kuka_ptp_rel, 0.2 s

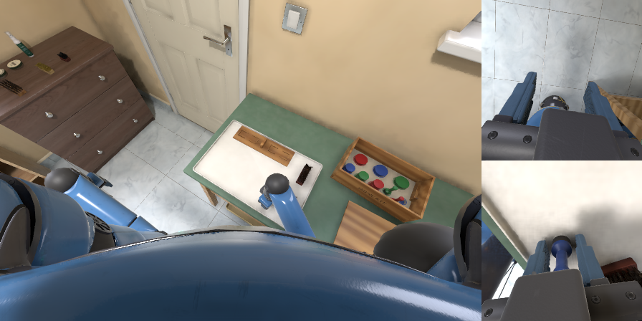R joints -26 -17 119 0 -102 -20, 302 -109 23, 0 0 -100, 71 -70 0, 37. L joints 57 1 117 0 -101 0, 299 559 116, 16 25 -95, 84 -54 0, 66. Torso joints 671. Base. Camera 94 2 817, 46 1 -89, 3 -100 0

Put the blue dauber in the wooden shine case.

R: PTP_REL {A1 -0.02, A2 0.03, A3 0.01, A4 -0.01, A5 -0.13, A6 0.01}
R: GRIP(0.2)
